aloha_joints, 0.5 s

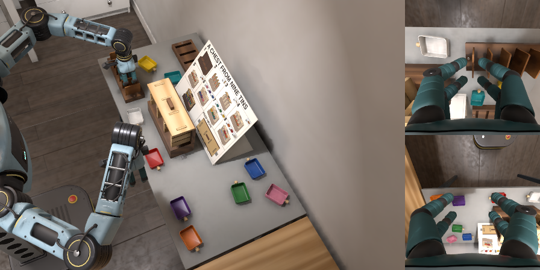R joints 104 57 -79 110 105 -109 -34, 422 -230 291, 0 0 -100, 0 100 0, 60, tips 19 -38 131, 19 38 131, -19 38 131, -19 -38 131. L joints 96 44 -100 80 96 -85 -54, 549 252 136, -1 0 -100, -1 100 0, 17, tips 19 17 131, 19 -16 131, -19 -17 131, -19 17 131. Torso joints 654. Base. Camera 341 -724 1352, 27 43 -86, 91 -41 8
[1.682, 0.768, -1.749, 1.402, 1.674, -1.490, -0.937, 0.15, 0.019, 0.017, 0.131, 0.019, -0.016, 0.131, -0.019, -0.017, 0.131, -0.019, 0.017, 0.131, 1.811, 0.995, -1.373, 1.912, 1.839, -1.895, -0.597, 0.54, 0.019, -0.038, 0.131, 0.019, 0.038, 0.131, -0.019, 0.038, 0.131, -0.019, -0.038, 0.131, 0.654, 0.000, 0.000, 0.000]

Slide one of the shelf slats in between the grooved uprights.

[1.616, 0.719, -1.743, 1.298, 1.641, -1.438, -0.987, 0.15, 0.019, 0.017, 0.131, 0.019, -0.017, 0.131, -0.019, -0.017, 0.131, -0.019, 0.017, 0.131, 1.808, 0.997, -1.375, 1.915, 1.836, -1.892, -0.597, 0.54, 0.019, -0.038, 0.131, 0.019, 0.038, 0.131, -0.019, 0.038, 0.131, -0.019, -0.038, 0.131, 0.656, 0.000, 0.000, 0.000]
